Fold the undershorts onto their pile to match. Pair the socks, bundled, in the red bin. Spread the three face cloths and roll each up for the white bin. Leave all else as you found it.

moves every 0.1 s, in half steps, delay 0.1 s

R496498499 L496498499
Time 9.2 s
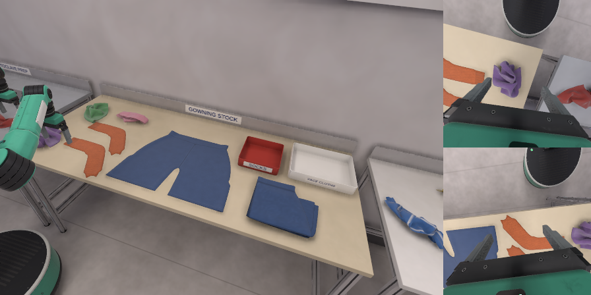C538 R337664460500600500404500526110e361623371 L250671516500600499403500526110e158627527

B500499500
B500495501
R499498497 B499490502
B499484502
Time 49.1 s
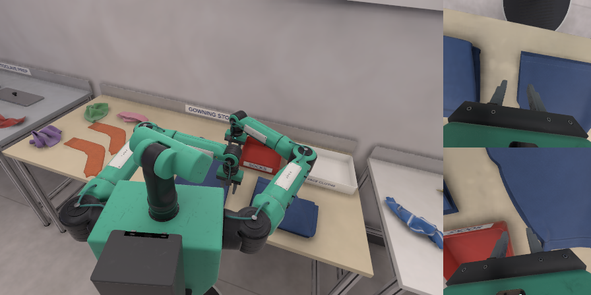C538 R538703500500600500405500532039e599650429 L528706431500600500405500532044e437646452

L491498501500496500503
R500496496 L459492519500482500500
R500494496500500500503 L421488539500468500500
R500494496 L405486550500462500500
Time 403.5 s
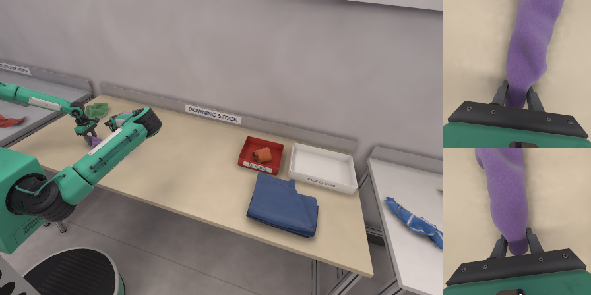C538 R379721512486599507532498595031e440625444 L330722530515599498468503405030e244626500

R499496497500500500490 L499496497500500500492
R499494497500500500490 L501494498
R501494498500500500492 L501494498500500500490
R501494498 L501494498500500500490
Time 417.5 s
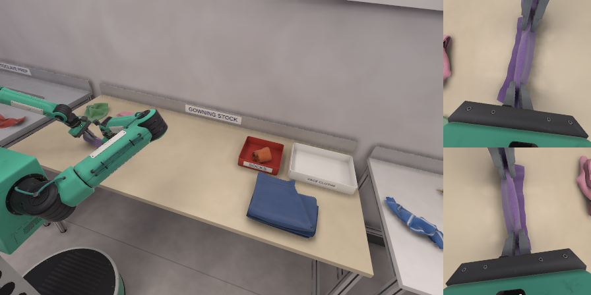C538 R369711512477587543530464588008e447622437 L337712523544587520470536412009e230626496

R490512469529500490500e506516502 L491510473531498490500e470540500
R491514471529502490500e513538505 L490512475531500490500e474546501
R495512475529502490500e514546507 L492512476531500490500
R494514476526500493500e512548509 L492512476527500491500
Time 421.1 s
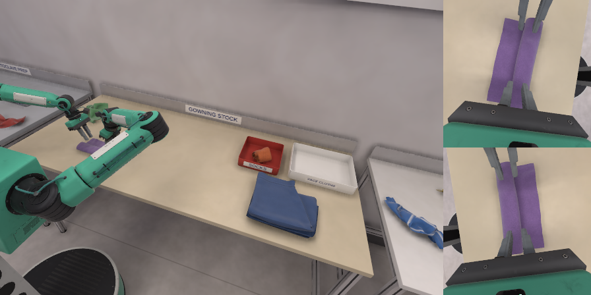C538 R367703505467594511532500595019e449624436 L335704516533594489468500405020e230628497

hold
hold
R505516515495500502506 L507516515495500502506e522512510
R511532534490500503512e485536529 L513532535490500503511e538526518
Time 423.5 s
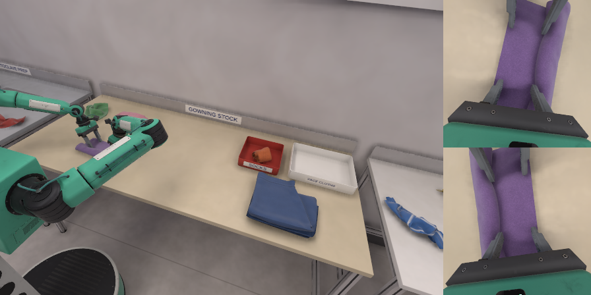C538 R369720512464593504532508594061e446637443 L337721523531593482468492406061e238638501

R496500488 L497500490
R495502490500500500507 L498500489501500498507
R497500490500500500500 L498500489501500498500
R497500490501500498507 L497500490502500501507
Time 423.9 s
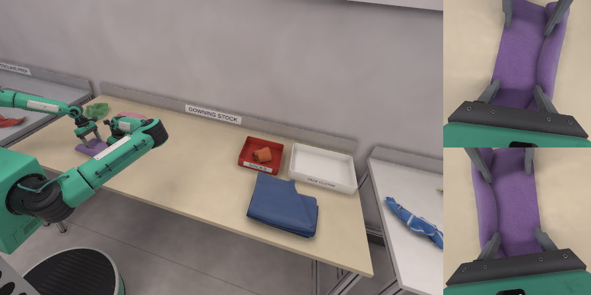C538 R368720510464593505532507594075e447636442 L337721521532593483468494405075e237638501

R498500489 L497500490502500501500
R498500489502500501500 L497500490
L496500492
hold
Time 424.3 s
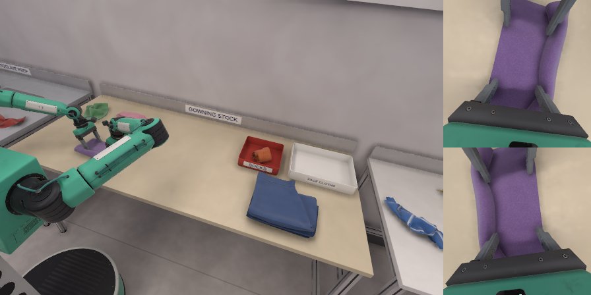C538 R368721508465593507532505595082e447635442 L336721520532594484468495405082e236637501

R499500497
L501500498500500500500
R501500498498500499490 L500498500500500500490
R508496503500500496490 L496494505501500503490
R514490507498500493490e490486505 L493490514502500505490e513486500
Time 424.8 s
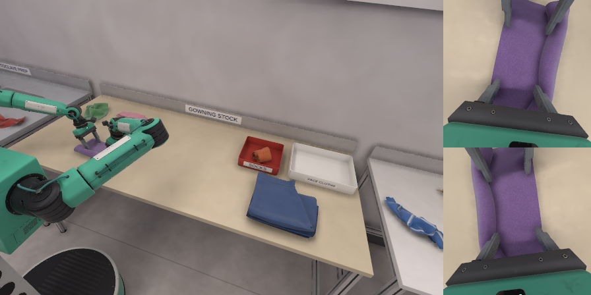C538 R368721508465594507532505595072e447635442 L336721520532594484468495405072e235637500

R518486509499500491490 L493486519504500508490e513484500
R519486507499500491490 L491486518505500508490e515486501
R525492501496498488488 L482492515506502513488
R533500493493498485486 L472498513504502518492
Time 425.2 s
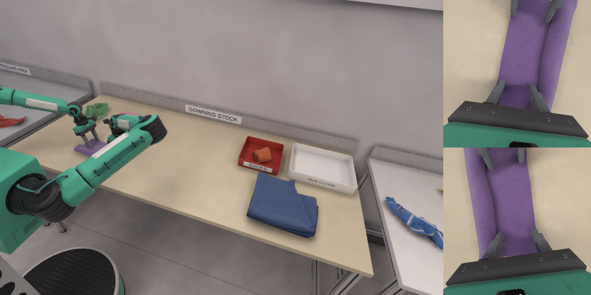C538 R372718510471596506532504595051e445631442 L334719524526596487468496405050e237634500

R536502490490500481500 L465502513503500520500
R534502489491500484500 L466504511504500518500
R520504492493500489500 L479504505502500511500
R507508494 L494506500
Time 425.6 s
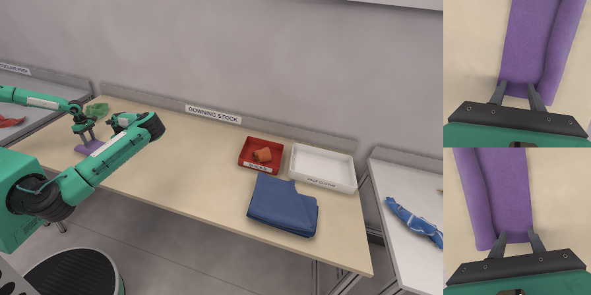C538 R379719509483598499532506594046e444628443 L327720527513599489468494405046e239631500

R500510496 L499510497499500502500
R500508496500500500509 L499508497499500502509
R498504495 L498504495
R498500493500500500506 L497500490500500500516
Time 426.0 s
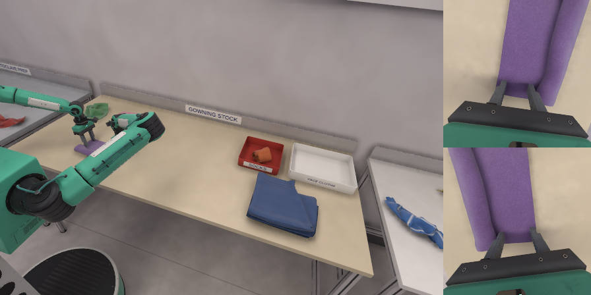C538 R379721508484599498532507594055e443629443 L327722527512599489468493405054e240631500

R497500490 L497500490
R497502490500500500507 L497500490500500500507
R497500490 L497500490
R498500489502498501507 L497500490503500499507
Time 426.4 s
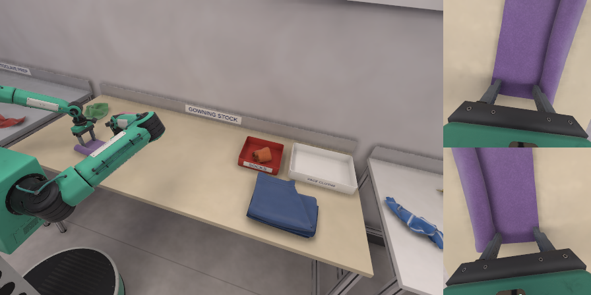C538 R379721507484599499532507594069e444629443 L326722525512599489468493405069e239631500

R498500489 L497500490
R495500490500500500507 L498500489500500500507
R495500490 L497500490
R497502490 L497500490
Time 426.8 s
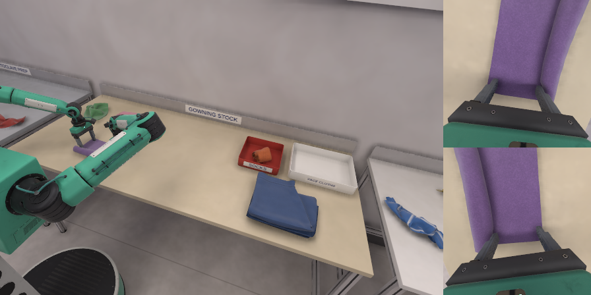C538 R378721505484599500532506595083e444628442 L326722523512599490468495405083e238630500

R498500493500500500500
hold
hold
hold
R501498503500500500492 L501496503500500500492
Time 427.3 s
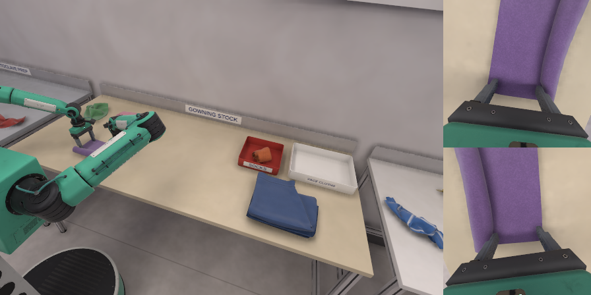C538 R378721504484599500532505595083e444628442 L326722523512599490468495405083e238630499

R504494508500500500490 L503492510503500499490
R504488508502500501493 L504488508503500499492
R499476504504500501490 L504478500501500498490
R479452492510500508496 L511452481502500488500
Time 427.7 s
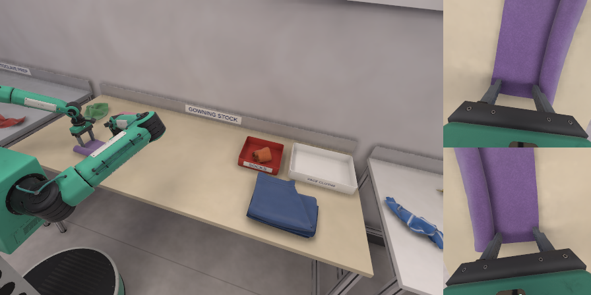C538 R379720506484599500532505595067e444628442 L326721524513599491468496405067e238630499

R462434482516500514500e517472472 L518434462504500478500e461478484
R455448466520500514500e515468471 L516448446508500477500e460478481
R453472455523500508500 L512474434514502480500e464484482
R451492441522500504500 L504492425515502482500e464486482
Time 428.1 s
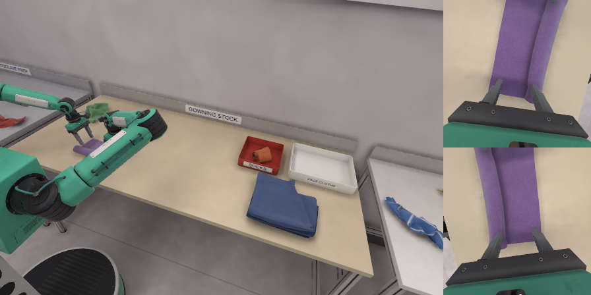C538 R372710502477597511532497595063e447621436 L329710517525597495468503405063e231625496

R453496436520498503500 L499496423514500484503e468486482
R468496454514498503500 L497498445508500490500e481492489
R490498481
R501500498 L501498498
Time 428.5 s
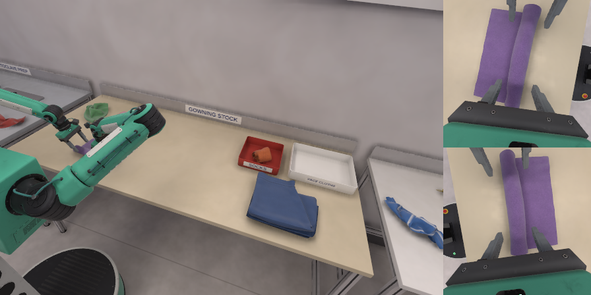C538 R363708491474594524531484594063e447614433 L329709503535594504468516406066e224622492

L502500501500500500500
hold
hold
L499498497
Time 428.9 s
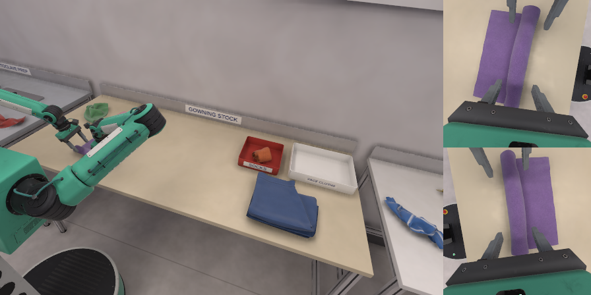C538 R363709491474593524532485594063e447614433 L330709503536593504468516406066e224622492

hold
hold
hold
R500516504504500500500 L504516508505500498497
R503534510510500497500 L505534515510500497496
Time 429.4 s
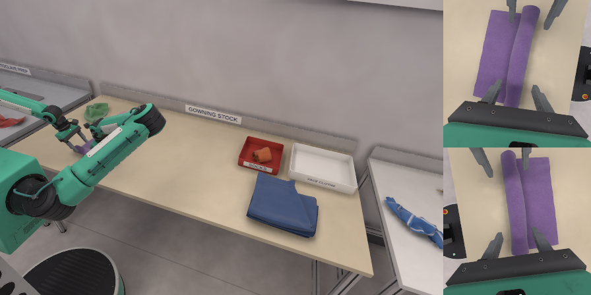C538 R363708491474593524531485594063e447614433 L330709503536593504468516406066e224622492

R504542508 L504542512
R502538501503500499497 L503538503
R501532498 L501530498
R499522497500500500487 L499522497500500500485
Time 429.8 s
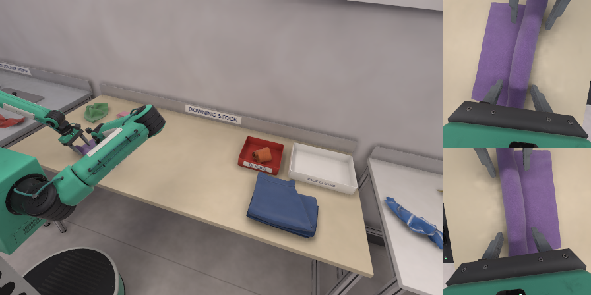C538 R364716493475593528531480593060e446618436 L330717506537593507469520407062e226626494

R499512497 L499512497
R501506498500500500490 L501506498500500500490
R501502498502500501492 L501502498503500499490
hold
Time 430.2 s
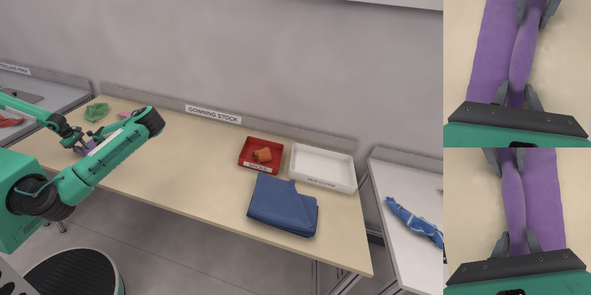C538 R364720493475593528531481593038e446620437 L330721505537593507468519407037e227628495

L501500498500500500500
hold
R501500498500500500490 L501500498500500500493
hold
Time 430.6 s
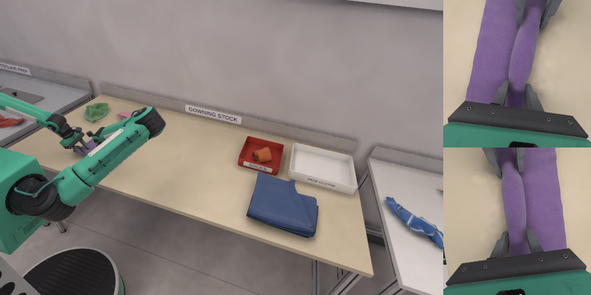C538 R364720493475593528531480593039e446620437 L330721505537593508468520407037e227628495

hold
R499500497
R499500497500500500492 L499500497500500500492
hold
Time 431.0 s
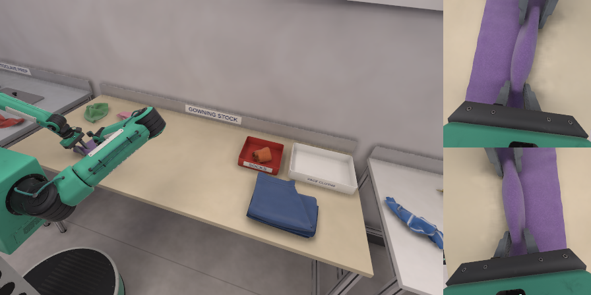C538 R364721493475593528531480593030e446620437 L330721505537593508469520407030e227628495

hold
hold
R501500498500500500494 L500498500500500500494
R501498498
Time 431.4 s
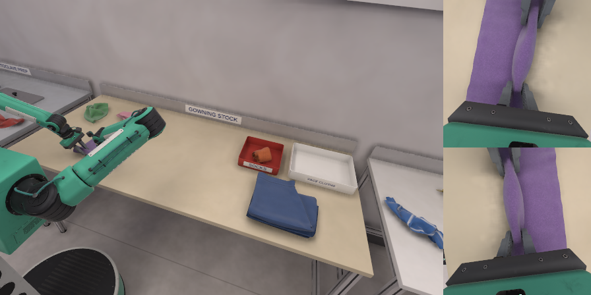C538 R364721493475593528531480593016e446620437 L330721505537593508469520407017e227628495

R501496498501500498494 L499498497500500500493
R501496498 L499496497e506492500
R501496498500500500494 L499494497499500502494e506492500
R501496498
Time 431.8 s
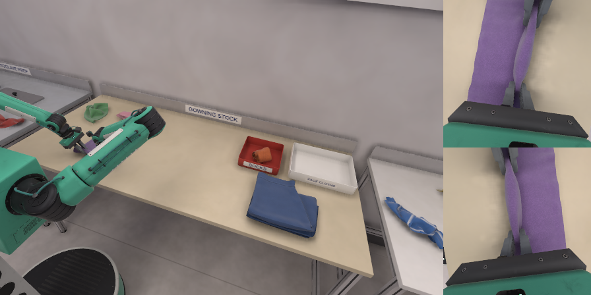C538 R364720493475593528531480593010e446620437 L330721505537592507468520407010e227627495

R501496498
hold
R499498497494502500500 L498498499496500500500
R500498496483502505504 L499498497485500505504
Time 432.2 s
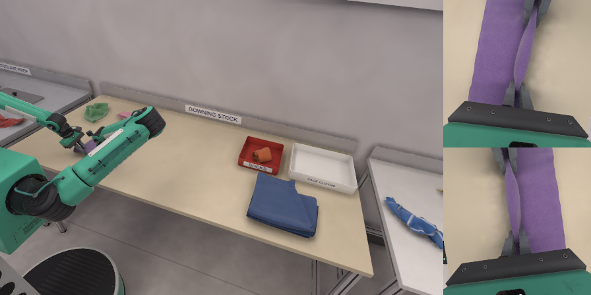C538 R364720493475593528531481593010e446620437 L330721505537593507468519407010e227627495

R501498498478500509500 L499496497478500509500
R502496501476500508500e509526505 L501494498475500510500
R502494501474500507500 L501494498475500510500
R502492501473500509500 L501494498473500509500
